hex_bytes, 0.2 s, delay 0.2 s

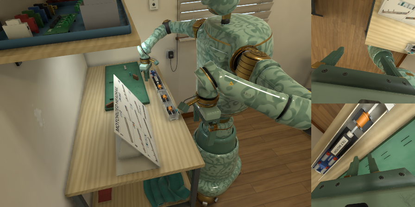R -98 663 1144, 0 100 -1, -30 -1 -96, 27. L 136 487 467, 0 100 -1, -21 1 98, 110. Base. Camera 735, -4 61 79, 100 6 0

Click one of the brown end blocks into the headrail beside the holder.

58A7217F2801810A5DC1C800800800800800800000800800800
